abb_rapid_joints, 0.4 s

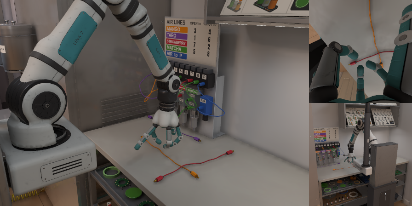R joints -8 33 114 0 38 84, 515 64 88, -9 -1 -100, 24 -97 -1, 28, tips 0 -22 133, 113 -37 129, 13 18 133, -13 18 133, -113 -37 129. Torso joints 764. Base. Camera -85 -710 594, 55 77 -32, 81 -58 0
MoveAbsJ [-7.9,32.9,113.7,0.1,38.4,84.1], vmax, fine, tool0;
g_MoveTo 27.9;
Set_thumb [0.0,-22.1,132.5];
Set_index [112.6,-36.7,129.2];
Set_middle [12.6,17.6,132.7];
Set_ring [-13.0,17.7,132.8];
Set_little [-113.2,-36.6,128.7];
Set_torso [763.7];
Set_base [0.0,0.0,0.0];

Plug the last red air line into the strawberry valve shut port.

MoveAbsJ [-6.4,31.0,117.7,0.6,35.2,53.9], vmax, fine, tool0;
Set_thumb [0.0,-22.1,132.6];
Set_index [112.9,-37.1,129.4];
Set_middle [13.0,18.0,132.8];
Set_ring [-12.9,17.7,132.8];
Set_little [-112.7,-36.3,129.4];
Set_base [0.0,-0.1,0.0];
